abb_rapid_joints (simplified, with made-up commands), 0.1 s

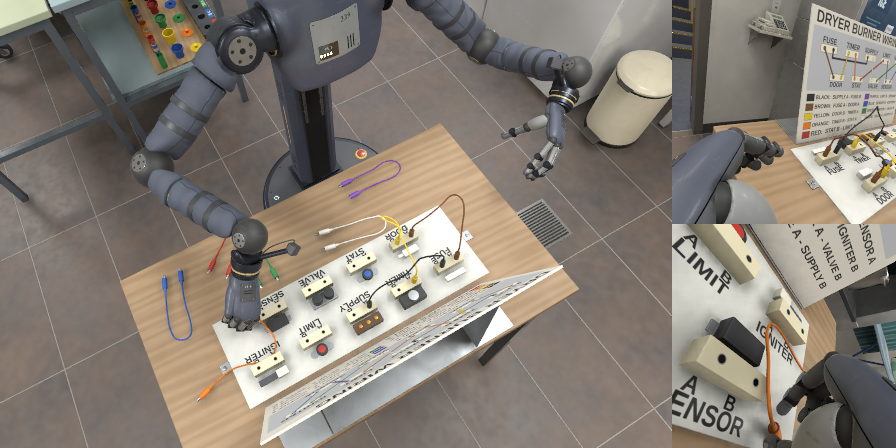R joints 24 61 -26 104 23 -84 32, 515 -496 27, -16 -43 -89, 96 -29 -3, 10, tips 15 29 124, 15 65 125, 6 44 74, -10 40 66, -21 39 60. L joints 23 36 3 96 89 -78 13, 539 236 139, -15 -79 -59, -96 25 -9, 96, tips 15 12 123, 21 -106 124, 4 -106 125, -13 -107 122, -28 -104 102. Torso joints 671. Camera 941 -442 1131, -42 20 -89, 51 86 -4
T_ROB_R: MoveAbsJ [23.5,60.5,-25.7,103.6,22.9,-84.0,31.5], v10, fine, tool0;
T_ROB_R: g_MoveTo 10.1;
T_ROB_R: Set_thumb [15.2,29.1,124.3];
T_ROB_R: Set_index [15.3,64.6,125.3];
T_ROB_R: Set_middle [6.2,43.8,73.9];
T_ROB_R: Set_ring [-9.7,40.4,65.7];
T_ROB_R: Set_little [-21.0,39.0,59.8];
T_ROB_L: MoveAbsJ [23.3,35.6,3.0,95.8,88.7,-78.3,12.9], v10, fine, tool0;
T_ROB_L: g_MoveTo 96.0;
T_ROB_L: Set_thumb [15.0,12.0,123.1];
T_ROB_L: Set_index [21.1,-105.7,124.2];
T_ROB_L: Set_middle [4.0,-106.2,125.3];
T_ROB_L: Set_ring [-12.5,-106.9,121.5];
T_ROB_L: Set_little [-28.1,-104.4,102.2];
Set_torso [671.1];

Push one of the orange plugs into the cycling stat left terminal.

T_ROB_R: g_MoveTo 8.9;
T_ROB_R: Set_thumb [15.3,31.1,124.3];
T_ROB_R: Set_index [15.2,62.5,125.3];
T_ROB_R: Set_middle [6.1,43.9,74.1];
T_ROB_R: Set_ring [-9.7,40.6,65.7];
T_ROB_R: Set_little [-20.8,38.9,59.8];
